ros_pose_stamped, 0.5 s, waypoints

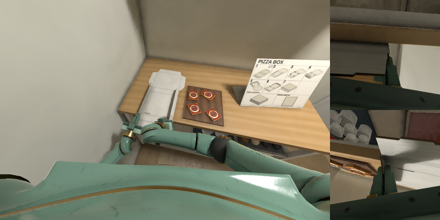R 408 -9 910, 64 -41 -65, 16 90 -41, 2. L 443 195 911, 98 -17 0, 17 97 16, 2. Base. Camera 97 4 1512, 55 3 -83, 5 -100 0
right_pose: {position: {x: 0.4083, y: -0.0091, z: 0.9100}, orientation: {x: 0.000, y: 0.907, z: -0.228, w: 0.354}}
right_gripper: {position: 0.0023}
left_pose: {position: {x: 0.4431, y: 0.1945, z: 0.9108}, orientation: {x: 0.120, y: 0.698, z: -0.004, w: 0.706}}
left_gripper: {position: 0.0023}
base: {forward: 0.0000, left: 0.0000, turn_left: 0.000}

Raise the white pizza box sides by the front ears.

right_pose: {position: {x: 0.4086, y: -0.0080, z: 0.9057}, orientation: {x: -0.048, y: 0.878, z: -0.341, w: 0.332}}
right_gripper: {position: 0.0030}
left_pose: {position: {x: 0.4424, y: 0.1956, z: 0.9111}, orientation: {x: 0.031, y: 0.706, z: -0.096, w: 0.701}}
left_gripper: {position: 0.0027}
base: {forward: 0.0001, left: 0.0000, turn_left: 0.000}
